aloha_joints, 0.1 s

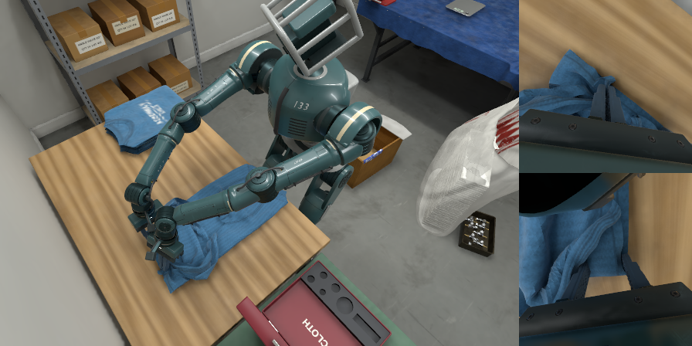R joints 76 7 -92 33 -92 71 -64, 627 -110 819, 5 8 -100, 100 1 5, 54. L joints 75 -14 -99 16 -107 62 -124, 667 27 828, 35 11 -93, 31 -95 0, 4. Torso joints 402. Base. Camera 696 541 1871, -39 -46 -80, -76 65 0
[1.315, -0.242, -1.725, 0.282, -1.873, 1.075, -2.167, 0.03, 1.321, 0.115, -1.610, 0.583, -1.599, 1.246, -1.110, 0.49, 0.402, 0.000, 0.000, 0.000]

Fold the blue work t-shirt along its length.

[1.319, -0.221, -1.728, 0.336, -1.875, 1.093, -2.124, 0.25, 1.320, 0.107, -1.612, 0.570, -1.600, 1.248, -1.111, 0.49, 0.402, 0.000, 0.000, 0.000]
